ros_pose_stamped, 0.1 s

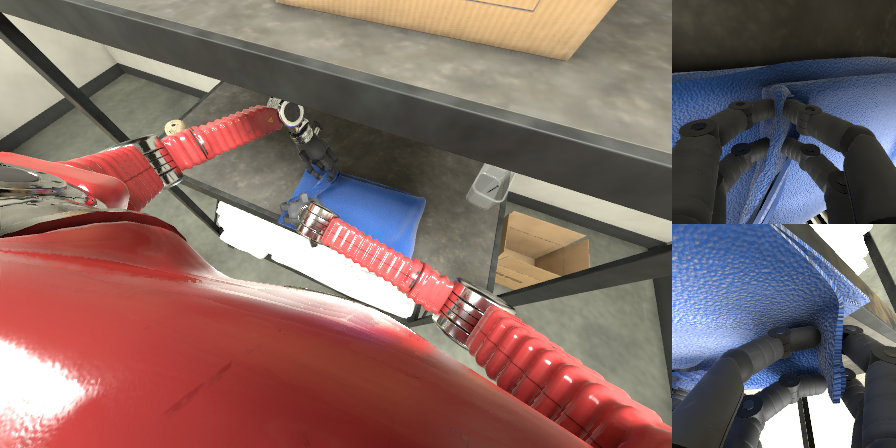R 361 279 902, 43 52 -74, -69 71 10, 0, tips 19 19 134, 18 31 147, -18 32 147, -18 25 128. L 508 249 912, 8 -46 -88, 5 -88 47, 1, tips 18 5 146, 18 -12 145, -18 -15 145, -18 4 146. Head 25 63. Camera 71 27 1514, 41 19 -89, 42 -91 0
right_pose: {position: {x: 0.3611, y: 0.2788, z: 0.9025}, orientation: {x: -0.333, y: 0.870, z: 0.180, w: 0.316}}
right_gripper: {position: 0.0000}
right_thumb: {thumb_x: 0.0193, thumb_y: 0.0188, thumb_z: 0.1337}
right_index: {index_x: 0.0184, index_y: 0.0311, index_z: 0.1470}
right_middle: {middle_x: -0.0184, middle_y: 0.0324, middle_z: 0.1472}
right_ring: {ring_x: -0.0184, ring_y: 0.0253, ring_z: 0.1281}
left_pose: {position: {x: 0.5083, y: 0.2489, z: 0.9123}, orientation: {x: 0.970, y: 0.033, z: 0.032, w: 0.239}}
left_gripper: {position: 0.0012}
left_thumb: {thumb_x: 0.0180, thumb_y: 0.0048, thumb_z: 0.1460}
left_index: {index_x: 0.0184, index_y: -0.0124, index_z: 0.1447}
left_middle: {middle_x: -0.0184, middle_y: -0.0152, middle_z: 0.1445}
left_ring: {ring_x: -0.0184, ring_y: 0.0037, ring_z: 0.1460}
head: {pan: 0.428, tilt: 1.100}

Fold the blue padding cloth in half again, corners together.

right_pose: {position: {x: 0.3590, y: 0.2798, z: 0.9022}, orientation: {x: -0.335, y: 0.869, z: 0.181, w: 0.315}}
right_thumb: {thumb_x: 0.0184, thumb_y: 0.0246, thumb_z: 0.1308}
right_index: {index_x: 0.0184, index_y: -0.0028, index_z: 0.1326}
right_middle: {middle_x: -0.0184, middle_y: -0.0031, middle_z: 0.1326}
right_ring: {ring_x: -0.0184, ring_y: 0.0339, ring_z: 0.1233}
left_pose: {position: {x: 0.5091, y: 0.2480, z: 0.9126}, orientation: {x: 0.970, y: 0.034, z: 0.033, w: 0.240}}
left_gripper: {position: 0.0000}
left_thumb: {thumb_x: 0.0184, thumb_y: -0.0247, thumb_z: 0.1255}
left_index: {index_x: 0.0184, index_y: 0.0278, index_z: 0.1183}
left_middle: {middle_x: -0.0184, middle_y: 0.0241, middle_z: 0.1200}
left_ring: {ring_x: -0.0184, ring_y: -0.0354, ring_z: 0.1141}
head: {pan: 0.429, tilt: 1.100}
